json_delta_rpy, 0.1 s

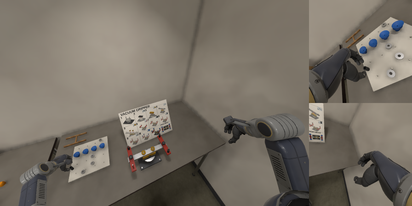R 393 -390 369, 0 0 -100, 92 -39 0, 44, tips 15 18 124, 24 76 125, 6 76 125, -10 40 66, -22 39 59. L 436 537 64, 0 0 -100, -94 -34 0, 29, tips 15 -25 125, 24 -69 126, 7 -68 125, -10 -40 66, -21 -39 59. Base. Camera 119 -6 804, 79 -5 -61, -7 -100 0

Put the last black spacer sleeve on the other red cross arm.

{"left": {"position": {"x": 0.0, "y": 0.1, "z": -2.5}}}
